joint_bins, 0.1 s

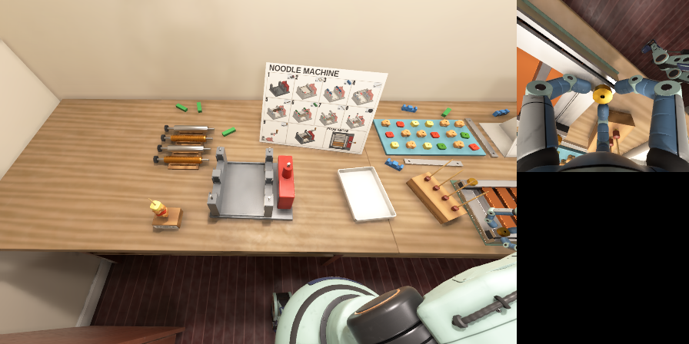R joints 66 49 85 5 45 -167, 235 -529 45, 0 0 -100, -13 99 0, 37, tips 0 -27 132, 23 13 132, -23 14 133. Torso joints 321. Base. Head 0 57. Camera 38 210 696, 54 0 -84, 0 -100 0

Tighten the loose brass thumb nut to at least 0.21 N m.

128 128 128 128 128 128 51 128 130 128 126 127 128 130 127 128 128 128 128 128 128 128
